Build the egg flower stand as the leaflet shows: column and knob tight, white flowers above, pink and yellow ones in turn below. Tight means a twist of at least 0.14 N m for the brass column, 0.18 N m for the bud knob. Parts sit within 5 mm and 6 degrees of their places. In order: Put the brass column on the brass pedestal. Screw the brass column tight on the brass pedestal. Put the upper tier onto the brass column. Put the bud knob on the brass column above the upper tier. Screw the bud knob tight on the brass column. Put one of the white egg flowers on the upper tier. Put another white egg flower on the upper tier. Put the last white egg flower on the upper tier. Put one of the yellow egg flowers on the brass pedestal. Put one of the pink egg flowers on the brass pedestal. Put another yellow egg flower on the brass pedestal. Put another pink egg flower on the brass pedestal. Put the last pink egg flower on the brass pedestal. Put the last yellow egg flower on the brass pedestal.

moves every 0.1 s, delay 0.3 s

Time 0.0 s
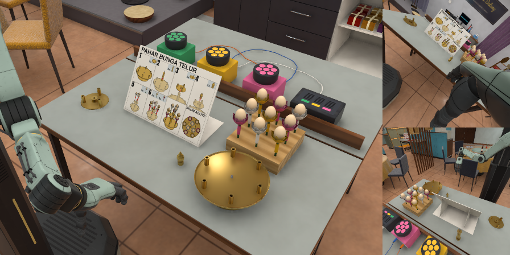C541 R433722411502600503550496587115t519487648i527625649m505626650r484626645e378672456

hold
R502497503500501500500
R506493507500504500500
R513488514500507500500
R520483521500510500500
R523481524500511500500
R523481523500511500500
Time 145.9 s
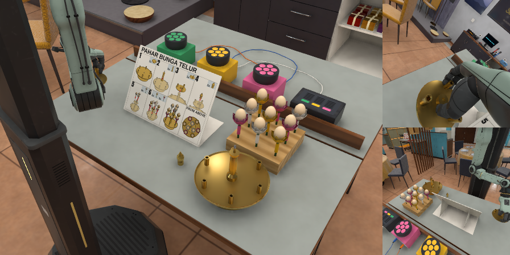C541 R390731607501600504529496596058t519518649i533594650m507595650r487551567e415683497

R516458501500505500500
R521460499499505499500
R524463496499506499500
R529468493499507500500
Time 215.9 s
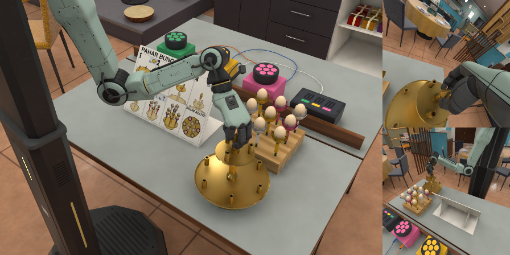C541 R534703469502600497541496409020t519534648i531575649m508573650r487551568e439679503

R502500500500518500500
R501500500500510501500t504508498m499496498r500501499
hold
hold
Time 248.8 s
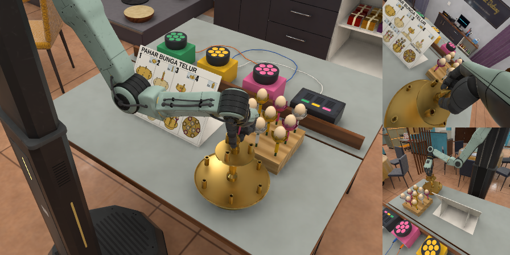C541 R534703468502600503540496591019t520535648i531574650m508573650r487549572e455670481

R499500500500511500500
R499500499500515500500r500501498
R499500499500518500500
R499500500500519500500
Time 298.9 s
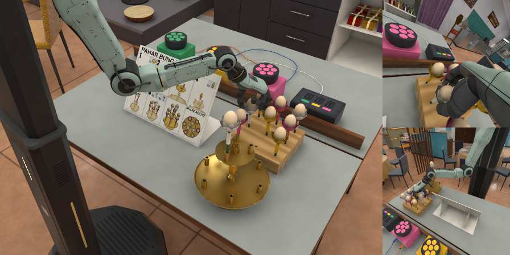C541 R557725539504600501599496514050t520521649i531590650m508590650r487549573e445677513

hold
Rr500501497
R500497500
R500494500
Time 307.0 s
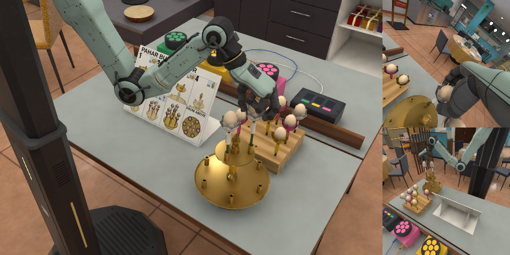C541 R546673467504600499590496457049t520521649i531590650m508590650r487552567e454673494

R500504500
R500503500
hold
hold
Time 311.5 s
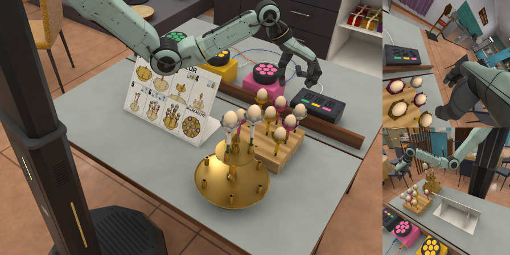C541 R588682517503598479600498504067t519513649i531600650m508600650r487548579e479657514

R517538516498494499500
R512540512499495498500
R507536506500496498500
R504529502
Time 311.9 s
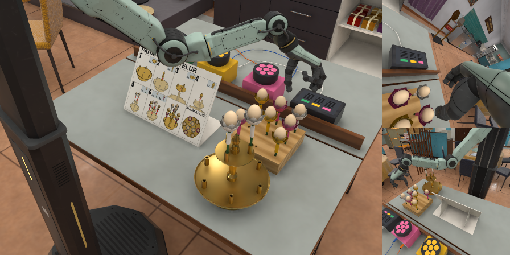C541 R598696528505597476599498514067t519513649i531600650m508600650r487548579e485651519

R501525500501499499500
R500522499501499499500
R500518499
R500516499
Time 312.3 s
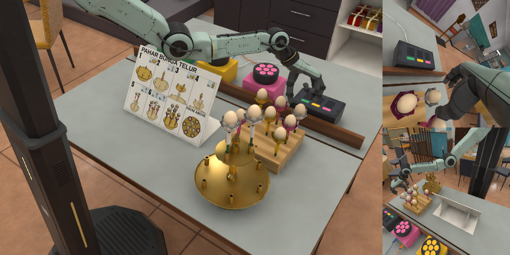C541 R602711531507596474598498520067t519513649i531600650m508600650r487548579e488648521

R500515500
R500514500
R500511501
R500508500
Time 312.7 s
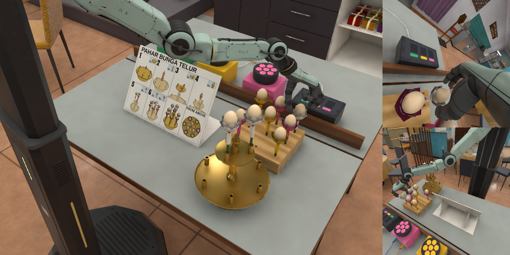C541 R602719531508597475598497521067t519513649i531600650m508600650r487548579e489646520

R499505500
hold
hold
hold
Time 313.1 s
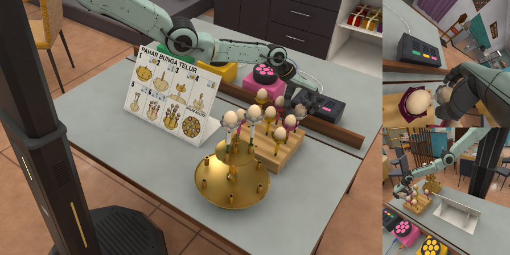C541 R602724531508596475598497521067t519513649i531600650m508600650r487548579e491643521

hold
R500500499t500504500i500497500m500496500
R501499498t500505500i500495500m500495500
Rm500495500
R500499500t500504500i500495500m500494500
Rt500504500i500495500m500494500
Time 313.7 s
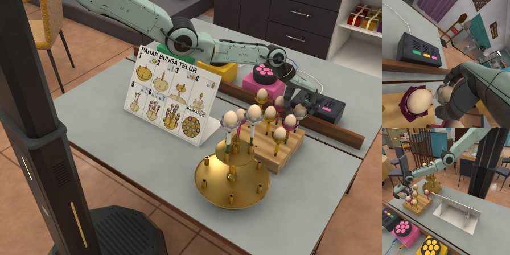C541 R602725531509597475598497520066t519513649i531599650m508599650r487548579e491644521

Ri500495500m500494500
Rt500499500i500494500m500500499
Rt500502500i500498500m500498499
Rt501509499i499497499m500496499r500500498
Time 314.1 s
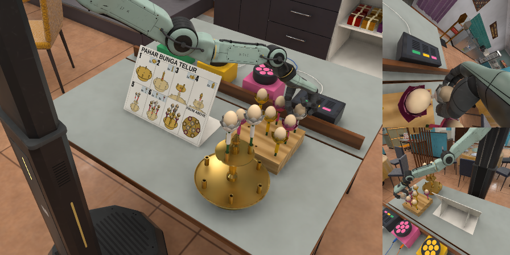C541 R602725531509597475598497520055t519518649i531593650m508592650r487548579e491644521

Rt501516498i499496499m500493499r500500496
Rt501517498i499494499m500492499
Rt501516498i499492499m500491498r500500496
Ri499491499r500500497
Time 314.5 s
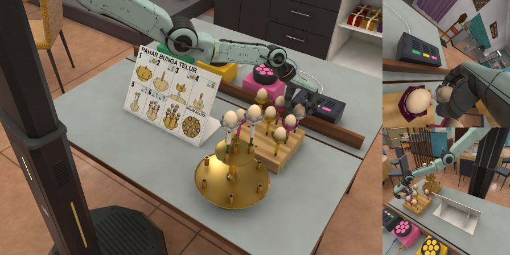C541 R602725531508597475598497520052t520519649i531590650m508590650r487548579e491644521

Rr500500497
Rr500501497
hold
Rt500516498r500501497
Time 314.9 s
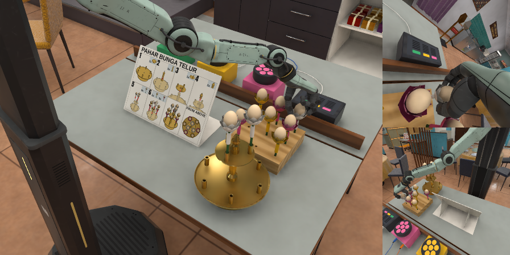C541 R602725531508597475598497520050t520520649i531590650m508590650r487548574e491644521

hold
Rr500501497
R500497500
R499493501
R499490500r499501499
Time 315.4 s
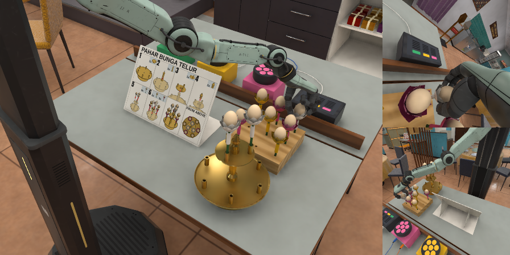C541 R602725531508597475598497520050t519520649i531590650m508590650r487550570e491644521

R500487500
R501485500
R501485501
R501486500
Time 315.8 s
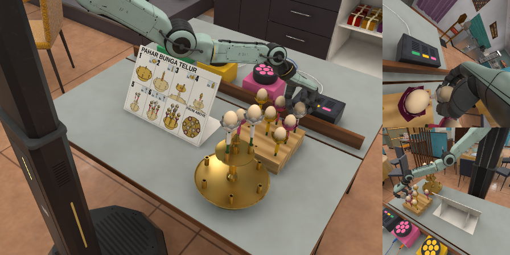C541 R602722531509597475598497520050t519520649i531590650m508590650r487551568e489645520

R500486500
R499484499
R499480499
R499474499
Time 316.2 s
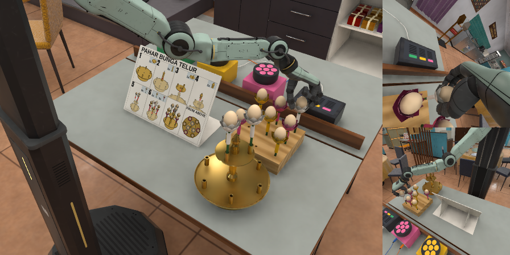C541 R603716531509597475598497521050t519520649i531590650m508590650r486551567e488647520

R499468500
R499465500
R500464501
R500463500t502516498
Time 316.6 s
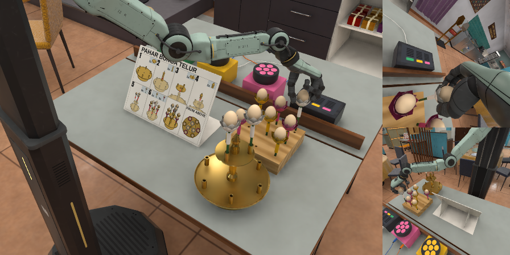C541 R602707531509597475598496521050t519520649i531590650m508590650r486551567e487649520

R500463499
R500465499
R500466499
R499471500
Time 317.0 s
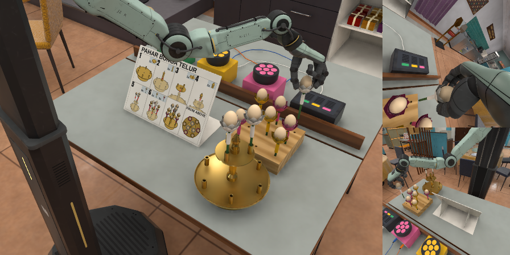C541 R602691531509597475598496521050t519520649i531590650m508590650r486551567e487648520

R499479501
R499489501
hold
hold
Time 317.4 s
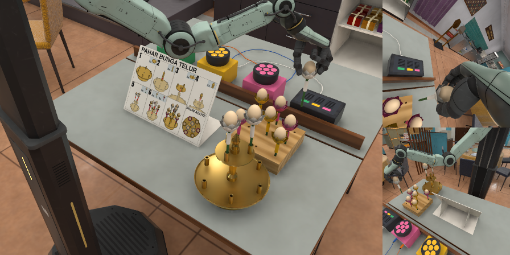C541 R602677531509597475598496521050t519520649i531590650m508589650r486551567e489646520

hold
hold
R494496498
R488491495501499501500
R480488491502499501500
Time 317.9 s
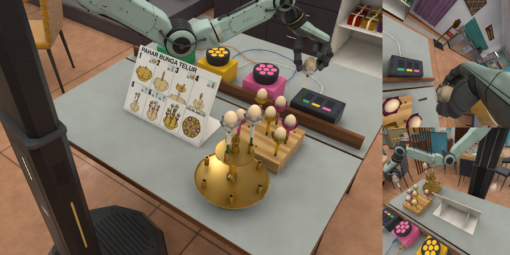C541 R602674531508597475598497520050t519520649i531590650m508589650r486551567e490645520

R474486487502498501500
R470489485
R469492485500498501500
R468495486500497501500
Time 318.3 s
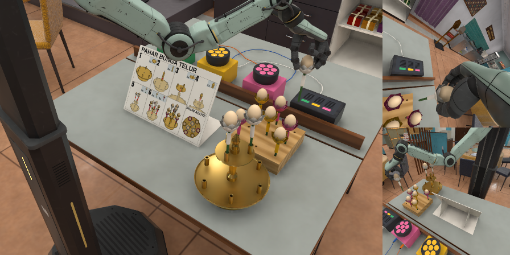C541 R597671529508597477598497521050t519520649i531590650m508589650r486551567e487648519

R468495487500497501500
R467496486500497501500
R467496484500497501500
R467497484500497502500
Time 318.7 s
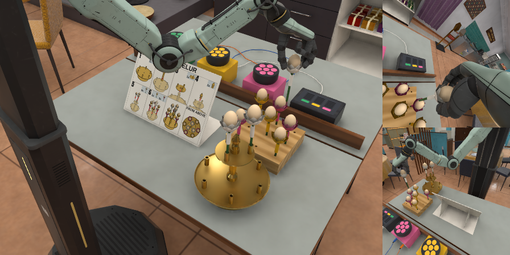C541 R583667522510597478597496525050t519520649i531590650m508589650r486551567e480657515

R468498483500498502500
R470499482500498501500
R471499482500497501500
R471499482500497501500
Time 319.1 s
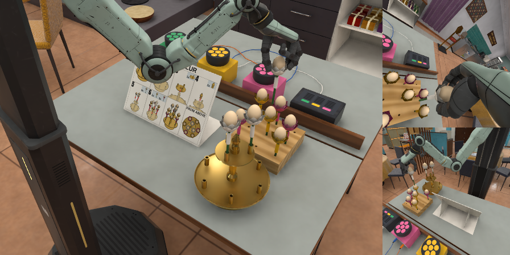C541 R569665516510597479595496530050t519520649i531590650m508589650r486551567e471664511

R473498481499498501500
R473499479499497501500
R473499477500497501500
R473500475500498501500
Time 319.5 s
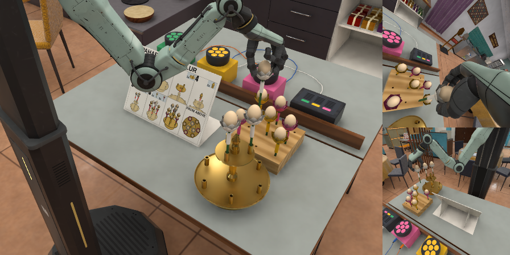C541 R556665508511597480594496533050t519520649i531590650m508589650r486551567e463669506

R474501474500498501500
R475503474500498501500
R476503475500498501500
R479503473500498501500
